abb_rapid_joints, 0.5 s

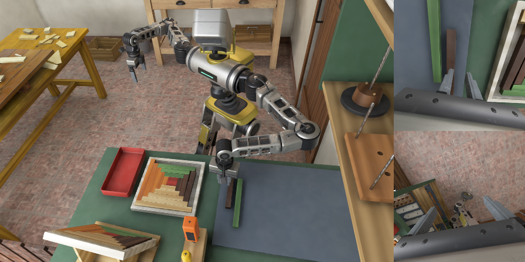R joints 90 120 -76 131 -81 101 -108, 199 -453 175, 0 0 -100, -87 -50 0, 110. L joints 80 76 -89 121 -96 84 71, 356 315 66, 0 -1 -100, 43 -90 1, 28. Torso joints 429. Base. Camera 828 750 1049, -44 -53 -72, -71 70 -8
T_ROB_R: MoveAbsJ [90.0,120.0,-76.0,130.6,-80.7,100.7,-108.4], vmax, fine, tool0;
T_ROB_R: g_MoveTo 110.0;
T_ROB_L: MoveAbsJ [80.4,76.0,-89.2,121.1,-96.4,83.6,71.2], vmax, fine, tool0;
T_ROB_L: g_MoveTo 27.9;
Set_torso [428.7];
Set_base [0.0,0.0,0.0];

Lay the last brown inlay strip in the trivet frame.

T_ROB_L: MoveAbsJ [77.2,79.7,-90.4,120.0,-98.7,79.8,75.8], vmax, fine, tool0;
